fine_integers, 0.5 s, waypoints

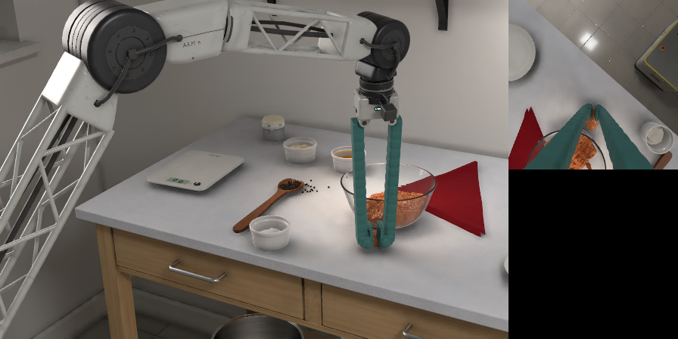R 911 -396 34, 4 3 -100, -57 82 0, 8. Camera -502 -1046 830, 77 51 -38, 53 -84 -5
91130,-39553,3391,-9270,29499,178,835

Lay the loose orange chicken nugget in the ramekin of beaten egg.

88315,-39792,10484,-11389,29523,-1458,876
